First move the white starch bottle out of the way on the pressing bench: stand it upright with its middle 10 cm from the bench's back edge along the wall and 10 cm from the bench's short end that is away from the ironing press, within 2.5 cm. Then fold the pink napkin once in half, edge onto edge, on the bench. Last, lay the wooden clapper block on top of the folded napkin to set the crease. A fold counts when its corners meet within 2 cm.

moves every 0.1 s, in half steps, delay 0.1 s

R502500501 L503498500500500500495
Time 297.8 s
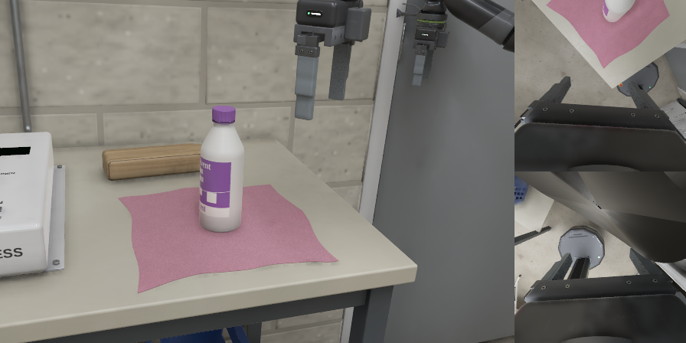C521 R604559572500600500544500590110e665530539 L524539413500600500544500590110e580481367

L497504508502500507500
L488512516508498519500
L481518521511496526500
R504498501 L477520523513496530500
L476520525514498531500
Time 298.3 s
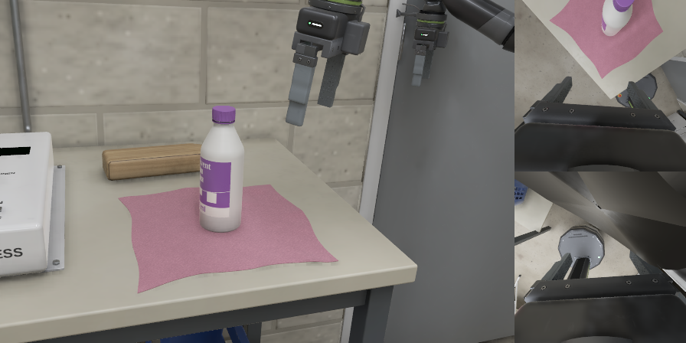C521 R604559572500600500544500590110e664530539 L520543417486599506542501591105e583483367

L477520523514498531500
L476518525514496531500
L475518523511496531500
L476518522511496531500
L477518523514496531500
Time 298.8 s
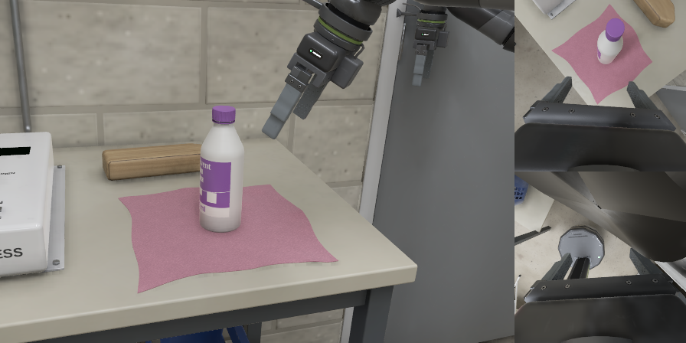C521 R604559572500600500544500590110e664530539 L512549423458589517539501592105e593492369

L479516524514498531500
L479516521511498531500
L479516521511496531500
L477516523514496531500
L480514523512498527500
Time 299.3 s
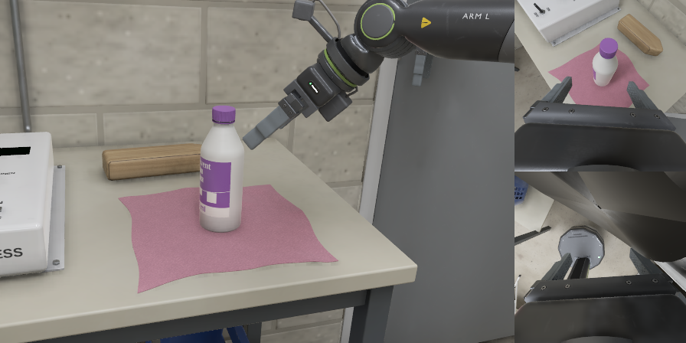C521 R604559572500600500544500590110e664530539 L506554429433570525536501593105e604503377

L485512519509498524500
L490506513507498518500
hold
hold
hold
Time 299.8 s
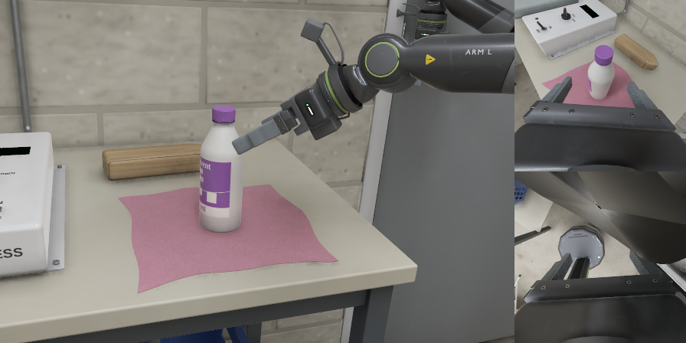C521 R604559572500600500544500590110e664530539 L502556432423557528535500594105e609511385

hold
hold
L504496501
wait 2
L502500501
L491510506
L479520511
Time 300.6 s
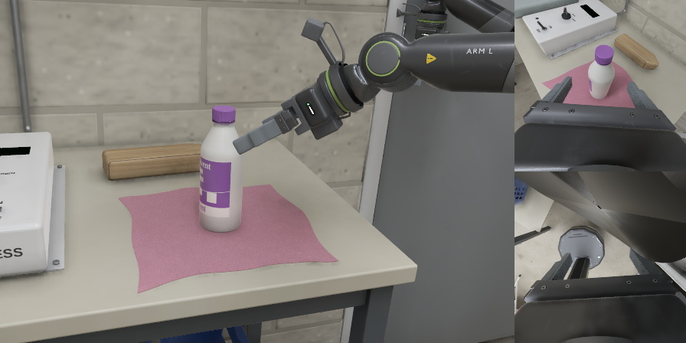C521 R604559572500600500544500590110e664530539 L502556432423558528535500594105e609510384

L469528514
L465534516
L464534518
L465532516
L473526512
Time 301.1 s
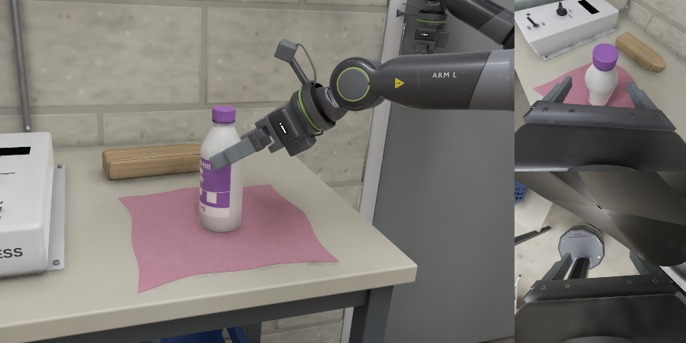C521 R604559572500600500544500590110e664530539 L493565436423557528535500594105e602516393

L481518508
L492508504
hold
hold
L504498501500500500493
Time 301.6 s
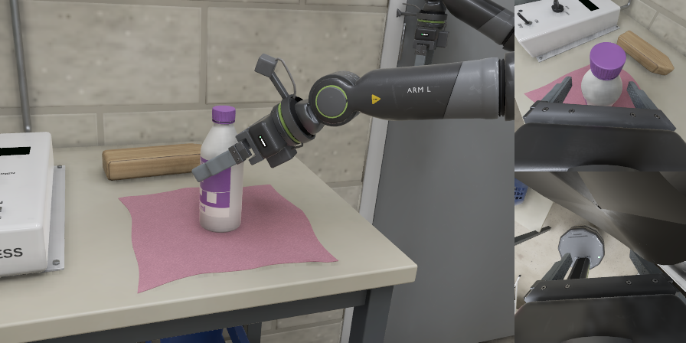C521 R604559572500600500544500590110e664530539 L488569438423557528535500594105e597519398

hold
hold
hold
L502498501500500500493
hold
L503498500500500500493
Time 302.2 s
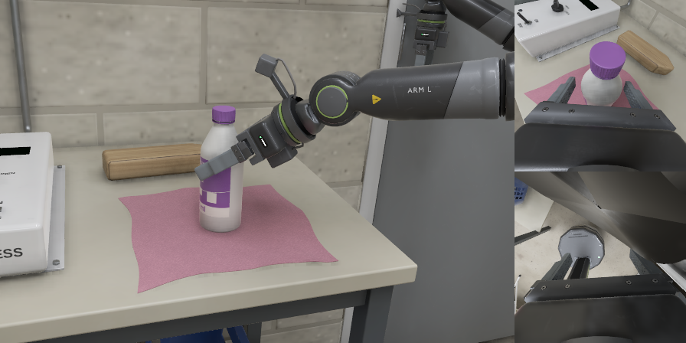C521 R604559572500600500544500590110e664530539 L488570438423558528535500594091e597519398

hold
L503496500500500500493
hold
L502498501499500502493
hold
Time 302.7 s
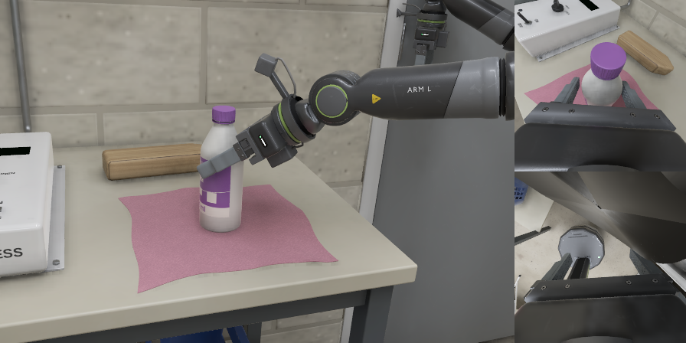C521 R604559572500600500544500590110e664530539 L488569437423558528535500594077e597518398

L503498502502500501493
hold
L503498500500500500493
hold
L503496500500500500493
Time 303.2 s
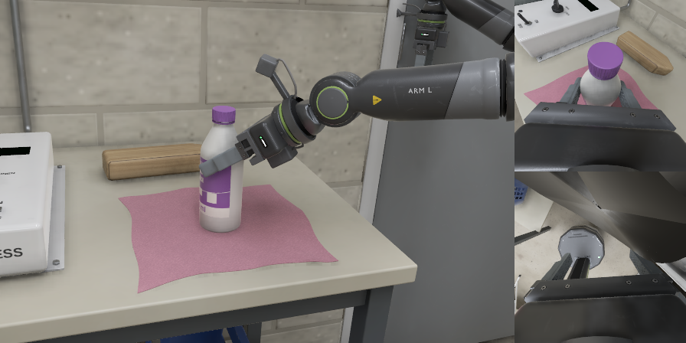C521 R604559572500600500544500590110e664530539 L488569438423557529535500594064e597519398

L503484500500500500504
L502470501
L500464503
L504468501
L504478501
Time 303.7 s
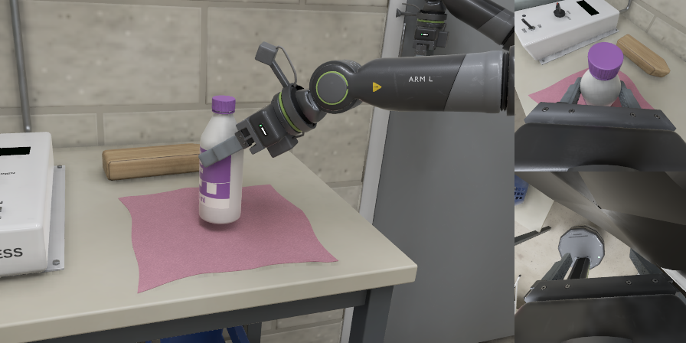C521 R604559572500600500544500590110e664530539 L488565437423558528535500594064e597517396

L503488502
hold
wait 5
L503496502
hold
hold
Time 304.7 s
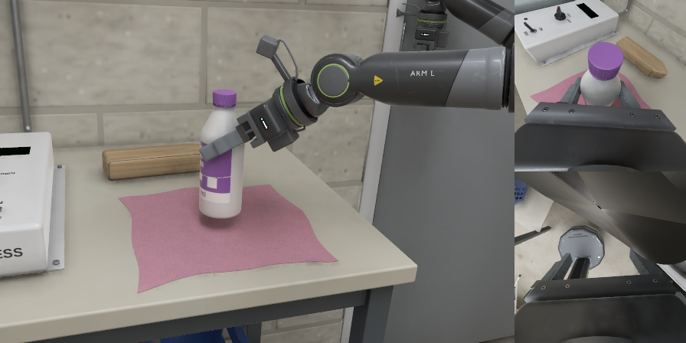C521 R604559572500600500544500590110e665530539 L488563438423557529535500594064e597517395

L504494501
hold
L505494504
L507488523500502500500
L512478547500506500500
L516468572499508502500
L518464589500510503500
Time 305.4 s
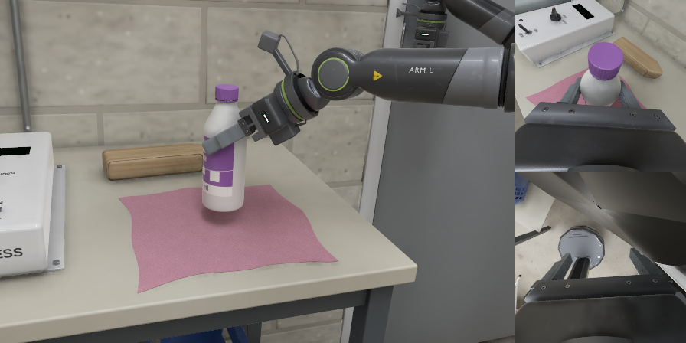C521 R604559572500600500544500590110e664530539 L489561443424558530537500593064e598518397

L519462600502512501500
L518466602500514500500
L517474603500516500500
L516484605502516501500
L513490608502514501500
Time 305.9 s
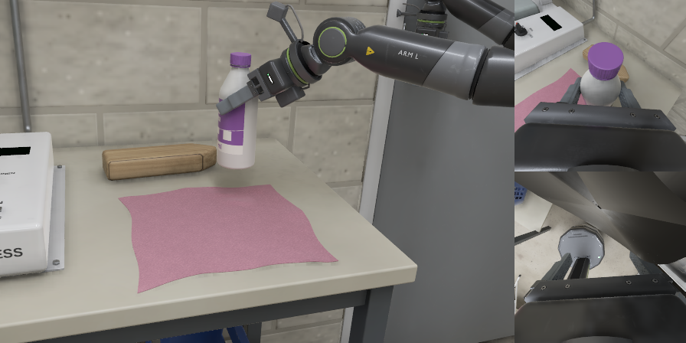C521 R604559572500600500544500590110e664530539 L493554469428558539547500588064e598526415

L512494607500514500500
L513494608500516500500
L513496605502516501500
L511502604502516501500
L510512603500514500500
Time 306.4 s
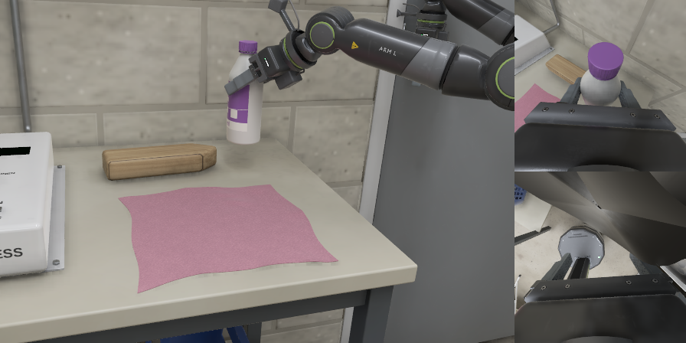C521 R604559573500600500544500590110e664530539 L495553499434557549559500580064e597529440

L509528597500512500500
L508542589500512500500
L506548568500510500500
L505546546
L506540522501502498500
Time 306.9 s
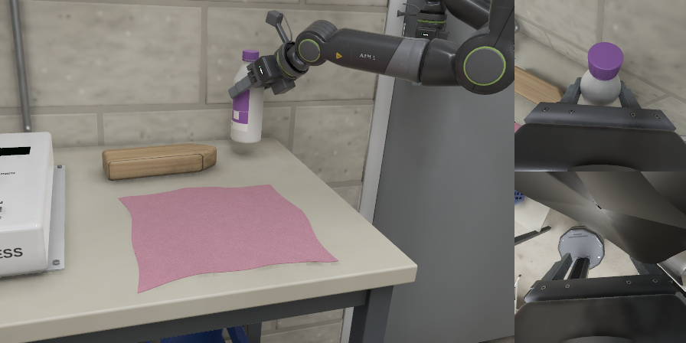C521 R604559573500600500544500590110e665530539 L496562525440557556569501573063e593527458

L505536504501502498537
L502524497
hold
hold
hold
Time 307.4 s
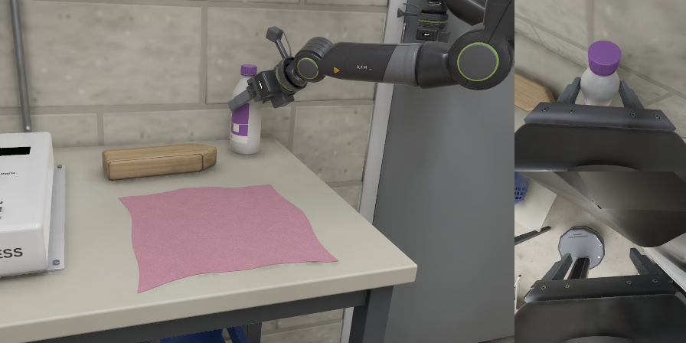C521 R605559572500600500544500590110e664530539 L497570528441557557570500572079e591526460

L504498495
hold
hold
hold
hold
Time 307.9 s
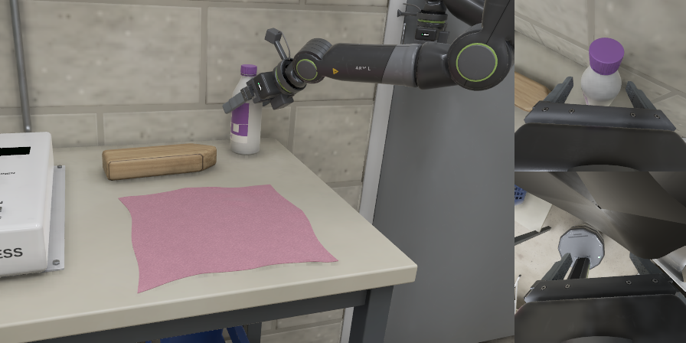C521 R604559573500600500544500590110e665530539 L497570528441557557569500572101e592526459

hold
hold
L501498496
hold
hold
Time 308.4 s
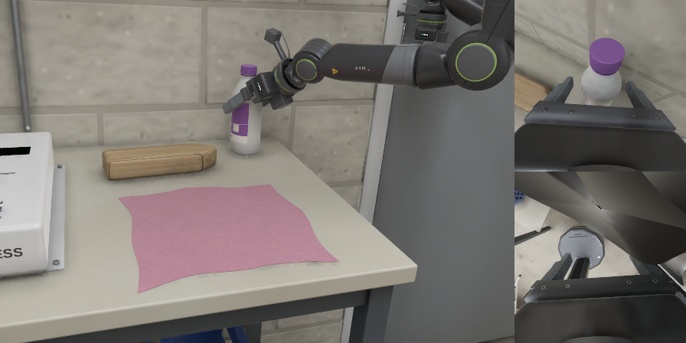C521 R604559573500600500544500590110e664530539 L497570528441557557569500572101e591526459

L501498498
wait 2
L516484485
L531468469
L542456451500496497500
L542452439498492493500
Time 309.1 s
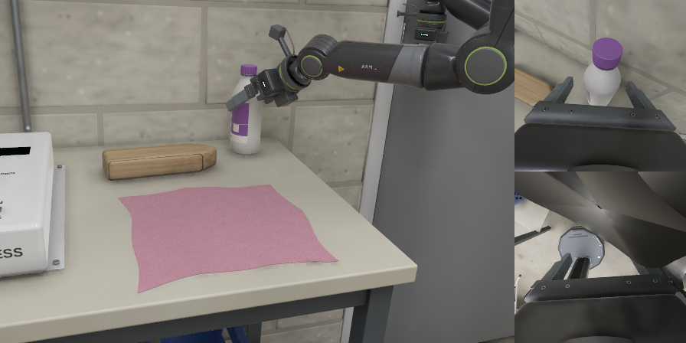C521 R604559573500600500544500590110e665530539 L500567525441557557569500572101e596528457

L521464436496486485500
L495480441496478479500
L477492445494474475500
L473496449494474475500
L473496452494474475500
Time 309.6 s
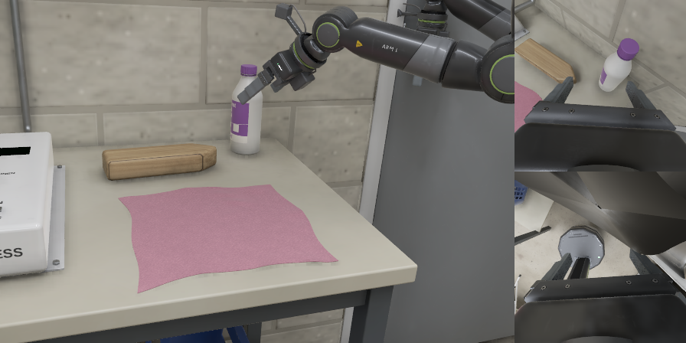C521 R604559573500600500544500590110e664530539 L503559509443568545556493582101e599529451

L475494451495474474500
L477494450494474475500
L476496452494474475460
L476496452494474475460
L476496452494474475460
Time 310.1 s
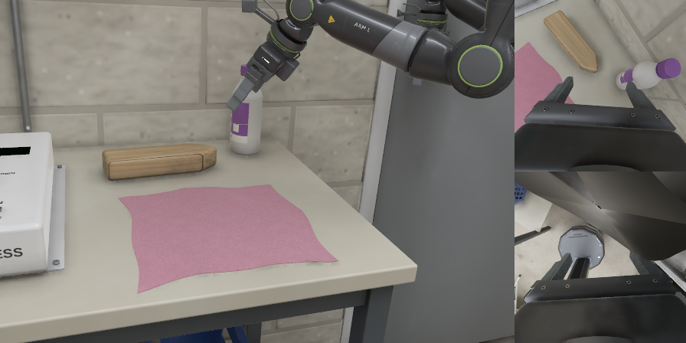C521 R604559572500600500544500590110e665530539 L496558495452583528532487594101e585527445

L478494453495474474500
L478494453495474474460
L478494453494474475463
L479492454494474475500
L479492454494476475500
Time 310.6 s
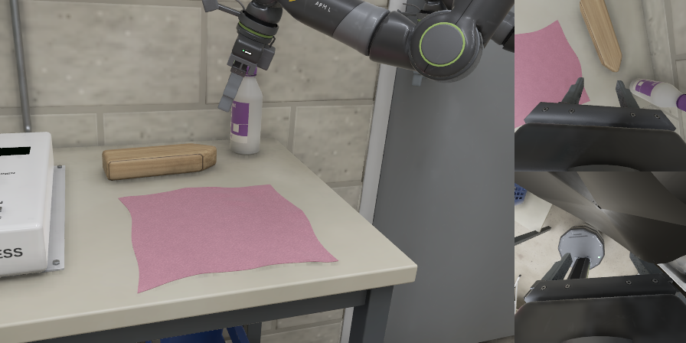C521 R604559572500600500544500590110e665530539 L489557482469594513503487599061e568521440

L481494453492476474500
L479492454494474475500
L478492456494474475500
L483492460494478478500
L487492468496482482500
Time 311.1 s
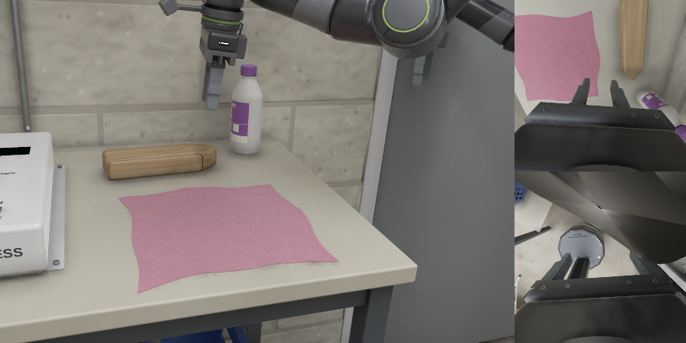C521 R604559572500600500544500590110e665530539 L482555469491600502477496597038e553511436

L495494481497488490500
hold
L504498501500500500500
hold
hold
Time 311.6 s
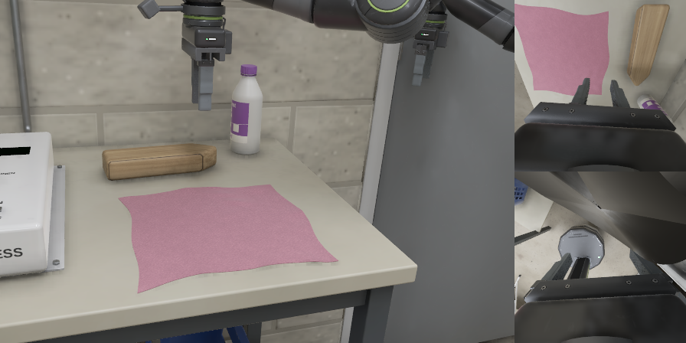C521 R604559572500600500544500590110e665530539 L480555465500600500467500595038e548507436

R502508501e498508503 L502504501e496504505
R502522501e498522503 L502518501e496518505
R503534500e498536503 L503532500e496532505
R503544500e499542502 L503544500e499540504
R503550500e500542500 L503550500e498540506
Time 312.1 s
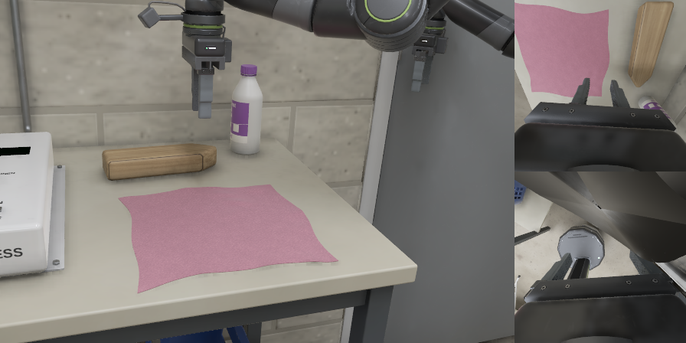C521 R604564572500600500544500590110e665534539 L480559465500600500468500595038e548511436

R503546500e499540502 L502544501e498538506
R503540500e498540503 L503536500e496538505
R502540501e498540503 L504538501e498538503
R502538501e498540503 L503538500e498538503
R503536500e496540505 L503536500e496538505
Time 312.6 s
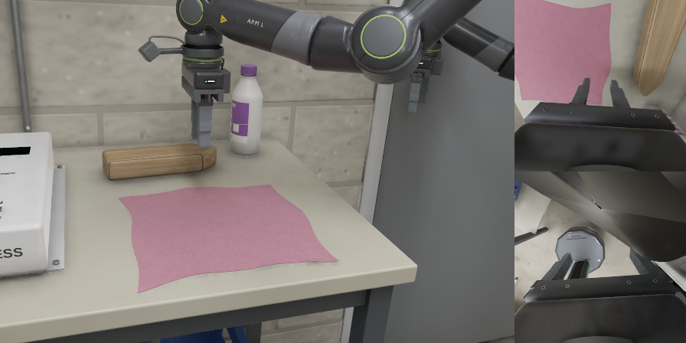C521 R604577572500600500544500590110e665545538 L480572465500600500468500595038e548523436

R503538500e498540503 L502536501e496538505
R502538501e498540503 L502536501e496538505
R503536500e496540505 L503534500e496538502
R503526500e494542505 L503526500e494536501
R502514501e494528505 L503512500e496524502
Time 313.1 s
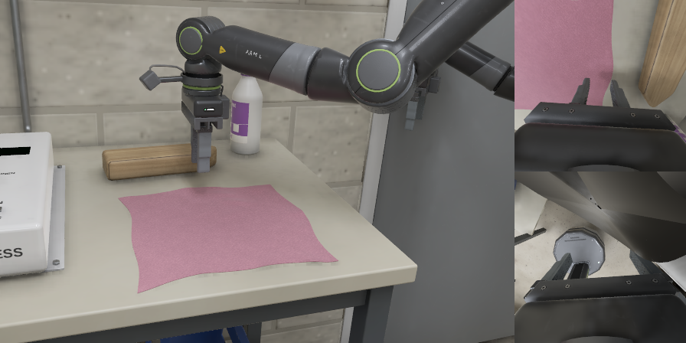C521 R604588572500600500544500590110e665556539 L480583465500600500468500595038e548534436

hold
hold
R503500500 L504500501
hold
hold
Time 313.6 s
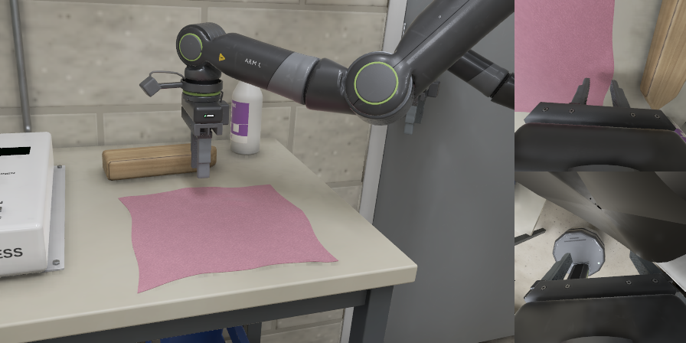C521 R604589572500600500544500590110e665560539 L480584465500600500468500595038e548537436

L501506506
L498518513500496500500
L495530516500494500500
L495538516500496500500
L499538512500496500500
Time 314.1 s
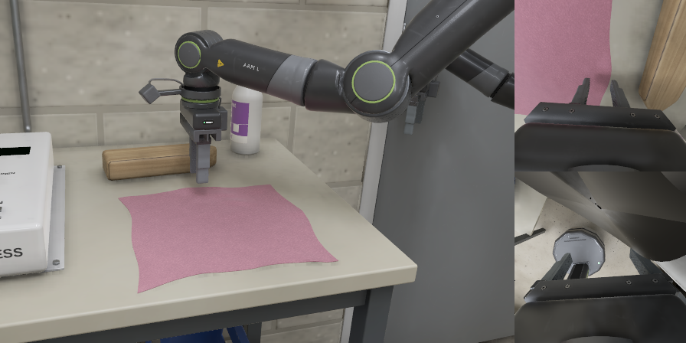C521 R604589572500600500544500590110e665560539 L479589467500600500465500594038e547537439

L501530506
L502516501
L503504500
L504506498500500500462
hold
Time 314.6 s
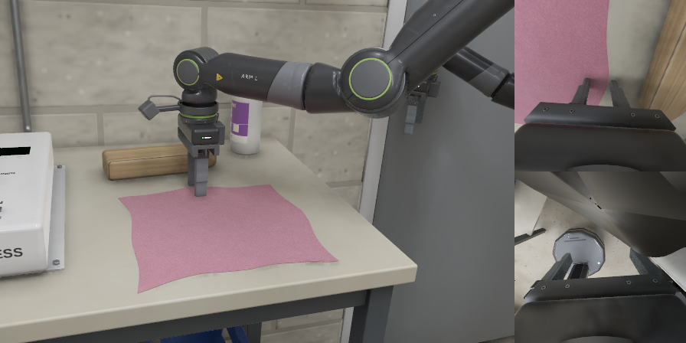C521 R604589572500600500544500590110e665560539 L479595468500600500464500593038e547536442

hold
hold
hold
hold
hold
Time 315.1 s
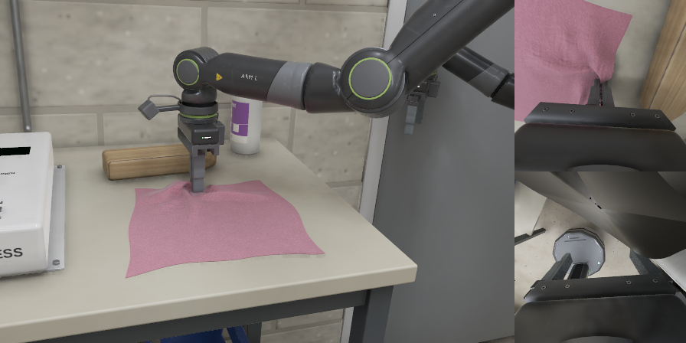C521 R604589572500600500544500590110e664560539 L479595468500600500464500593002e547536442

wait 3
L508488486504500501500
L512468471509500504500
L513446460515500506500
L517436450518500506500
L521436443521500506500
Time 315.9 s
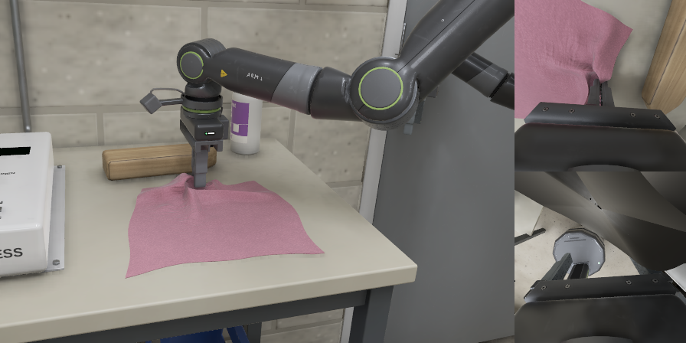C521 R604589573500600500544500590110e665560539 L480589463497600506464493593002e550538432

L522442439522500507500
L521448433524500508500
L522456429526500509500
L524476428527500511500
L525502431527502511500
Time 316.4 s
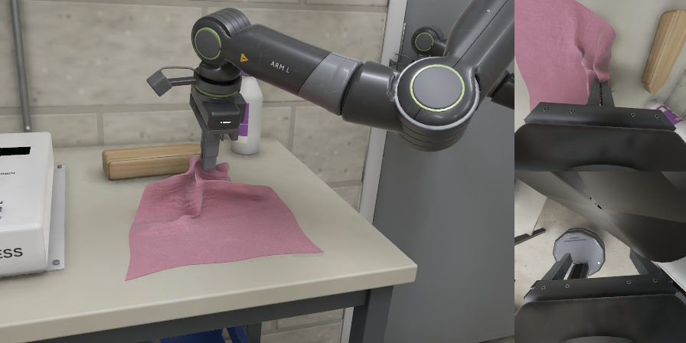C521 R604589572500600500544500590110e665560539 L486574445489596527465471589002e558533401

L521524436526502509500
L519538442524500508500
L517544448520498507500
L515542454517498508500
L515538461514500505500
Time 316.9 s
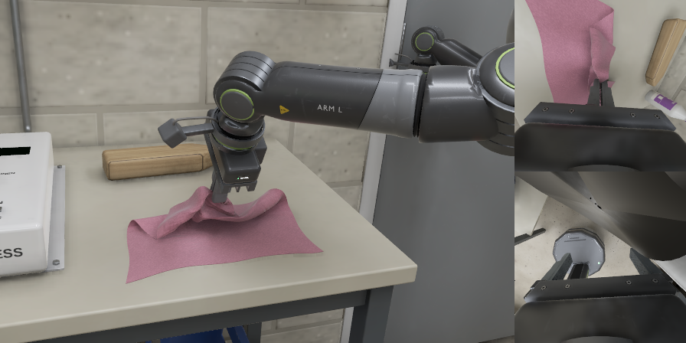C521 R604589572500600500544500590110e665560539 L491581428482586548469448580002e571526381

L514534465511500506500
L511530473509500504500
L511524478506500502500
L507512488504500501500
hold
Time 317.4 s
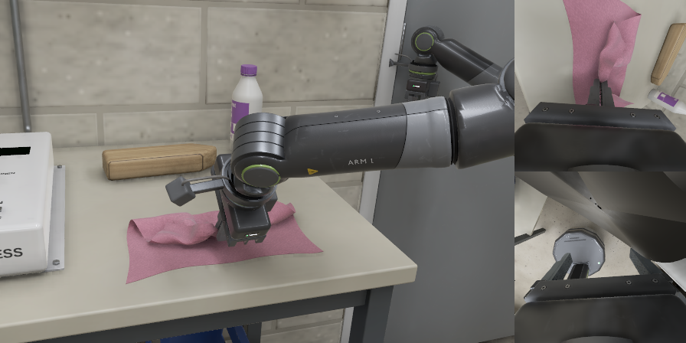C521 R604589572500600500544500590110e664560539 L494590419478579557471439574002e576526379

hold
hold
L503498502
hold
L503498502
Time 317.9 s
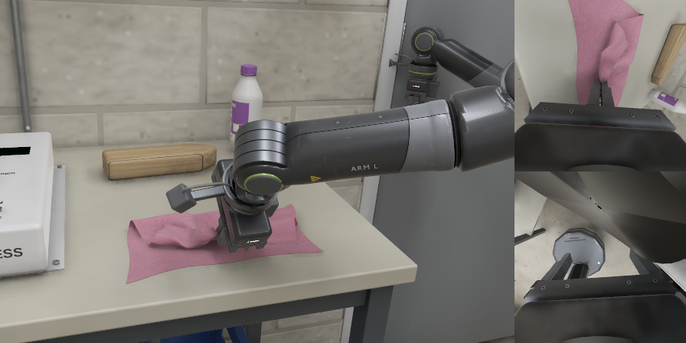C521 R604589572500600500544500590110e664560539 L494591418478579558471438573002e576527379

L504498505
hold
hold
hold
hold
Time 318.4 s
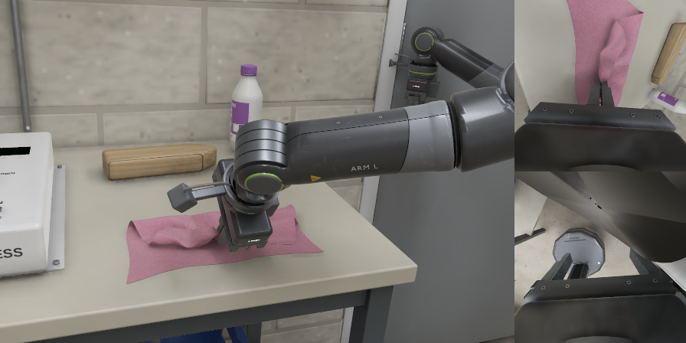C521 R604589572500600500544500590110e664560539 L494591419478579558471438573002e576527379

L503496500499500502522
hold
L502498501500500500500
hold
hold
hold
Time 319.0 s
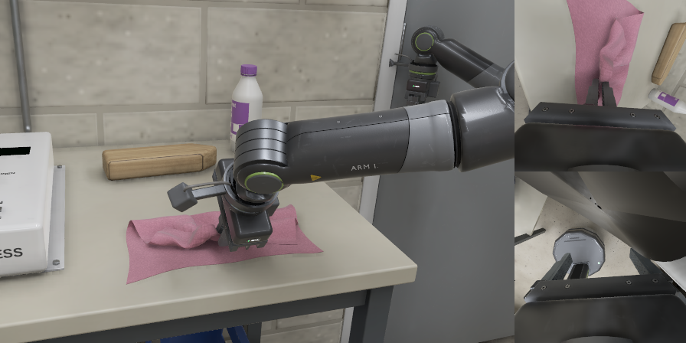C521 R604589572500600500544500590110e664560539 L494591419478579557471439574014e576527379

hold
hold
L506492492
L510480477
L513462467
L515442464
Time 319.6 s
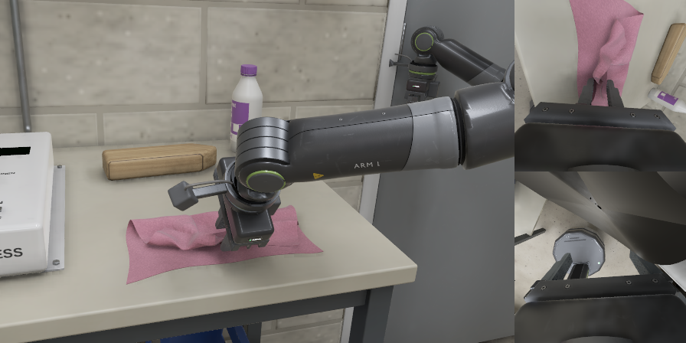C521 R604589572500600500544500590110e664560539 L495589417478579557472438574024e577525377

L513436472
L509446484
L506464492
hold
L502496501
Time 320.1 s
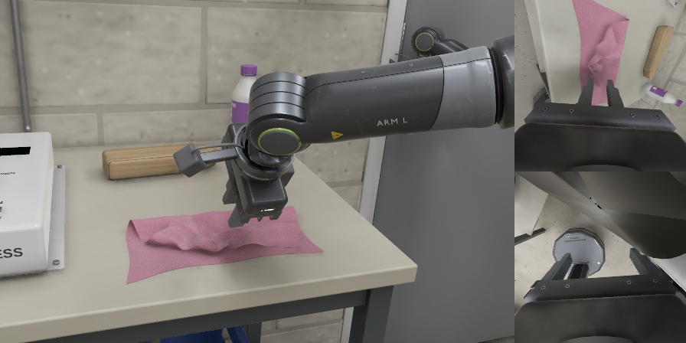C521 R604589572500600500544500590110e665560540 L497576410478579557472439574024e579512367

L502498501
hold
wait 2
L503496500
hold
L503498500
